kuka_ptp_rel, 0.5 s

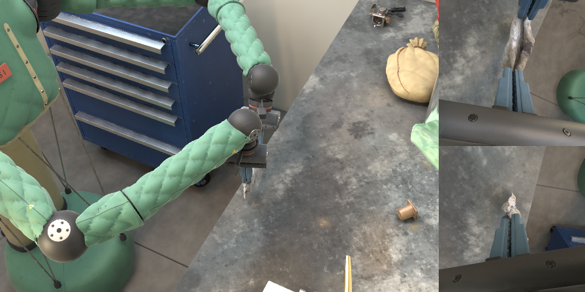R joints 72 14 -76 83 71 -97 134, 830 106 89, 0 -1 -100, -93 -37 0, 2. L joints 65 52 -70 102 91 -65 -33, 810 203 92, 12 -52 -85, -97 -24 0, 3. Torso joints 706. Camera 1302 -731 1310, -37 56 -75, 87 48 -7

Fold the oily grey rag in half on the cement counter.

R: PTP_REL {A1 -2.32, A2 1.98, A3 0.90, A4 7.14, A5 -1.19, A6 -1.39, A7 11.51}
R: GRIP(0.0)
L: PTP_REL {A1 -1.59, A2 2.46, A3 0.43, A4 4.21, A5 1.17, A6 -0.38, A7 -2.78}
L: GRIP(4.7)
